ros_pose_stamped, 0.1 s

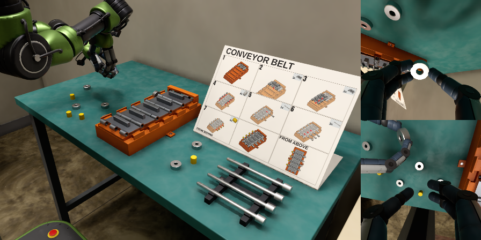R 414 -32 1013, 1 17 -98, 16 -97 -17, 23, tips 0 -21 146, 12 19 147, -12 20 146. L 501 27 961, 29 -66 -69, 88 47 -9, 23, tips 0 20 144, 12 -21 146, -12 -19 145. Base. Camera -155 -908 1379, 65 58 -50, 66 -75 0
right_pose: {position: {x: 0.4145, y: -0.0318, z: 1.0129}, orientation: {x: -0.993, y: -0.081, z: -0.013, w: 0.086}}
right_gripper: {position: 0.0231}
right_thumb: {thumb_x: 0.0000, thumb_y: -0.0206, thumb_z: 0.1455}
right_index: {index_x: 0.0115, index_y: 0.0193, index_z: 0.1467}
right_middle: {middle_x: -0.0115, middle_y: 0.0199, middle_z: 0.1464}
left_pose: {position: {x: 0.5006, y: 0.0272, z: 0.9608}, orientation: {x: 0.458, y: 0.798, z: -0.234, w: 0.314}}
left_gripper: {position: 0.0229}
left_thumb: {thumb_x: 0.0000, thumb_y: 0.0201, thumb_z: 0.1443}
left_index: {index_x: 0.0115, index_y: -0.0208, index_z: 0.1461}
left_middle: {middle_x: -0.0115, middle_y: -0.0190, middle_z: 0.1454}
base: {forward: 0.0000, left: 0.0000, turn_left: 0.000}

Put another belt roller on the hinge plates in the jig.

right_pose: {position: {x: 0.4824, y: -0.0418, z: 1.0125}, orientation: {x: -0.963, y: -0.163, z: 0.007, w: 0.213}}
right_gripper: {position: 0.0254}
right_thumb: {thumb_x: 0.0000, thumb_y: -0.0224, thumb_z: 0.1455}
right_index: {index_x: 0.0115, index_y: 0.0207, index_z: 0.1467}
right_middle: {middle_x: -0.0115, middle_y: 0.0206, middle_z: 0.1464}
left_pose: {position: {x: 0.4943, y: 0.0057, z: 0.9674}, orientation: {x: 0.465, y: 0.767, z: -0.266, w: 0.354}}
left_gripper: {position: 0.0080}
left_thumb: {thumb_x: 0.0000, thumb_y: 0.0088, thumb_z: 0.1402}
left_index: {index_x: 0.0115, index_y: -0.0100, index_z: 0.1429}
left_middle: {middle_x: -0.0115, middle_y: -0.0116, middle_z: 0.1428}
